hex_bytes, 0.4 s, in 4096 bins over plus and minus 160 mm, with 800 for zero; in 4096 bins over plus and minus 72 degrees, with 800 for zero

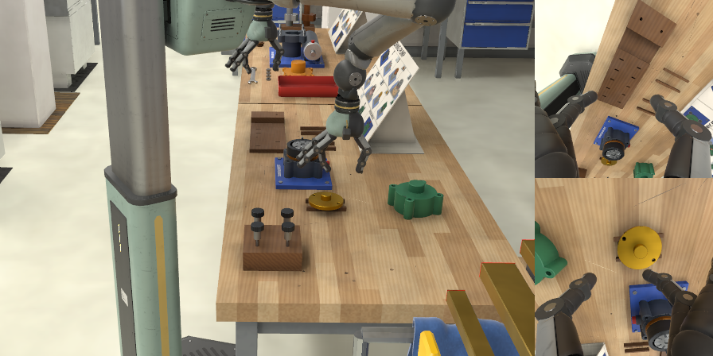R 192 697 1627, -3 100 -1, -100 -3 0, 60, tips 0 -46 145, 23 102 129, 0 32 147, -23 102 129. L -8 588 2137, 0 100 -1, 93 0 37, 69, tips 0 44 145, 23 -102 129, 0 -42 147, -23 -102 129. Base. Camera 806, 1 41 91, 100 -1 0

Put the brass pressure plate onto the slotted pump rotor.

84897A9858098007A4A8D8008648058008008008007C67FB8008008007FE7FC804800800800727800800800800800800800800800800800800800800800
